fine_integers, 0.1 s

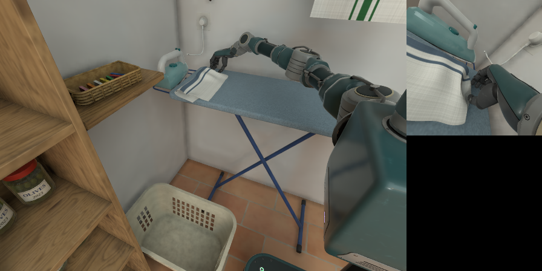R 612 -687 900, 29 -4 -96, 95 -14 29, 24, tips 12 28 124, 21 68 125, 4 67 125, -12 67 122, -27 70 109. Camera 220 312 1320, 33 -70 -63, -91 -42 0
61237,-68661,89987,22066,18990,2871,2402,1192,2823,12373,2105,6759,12529,384,6689,12481,-1236,6747,12187,-2748,6965,10934

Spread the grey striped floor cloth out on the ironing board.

61149,-68751,89695,22102,18962,2854,3401,1444,1819,12494,2103,6767,12527,387,6648,12478,-1233,6755,12184,-2739,6947,10929
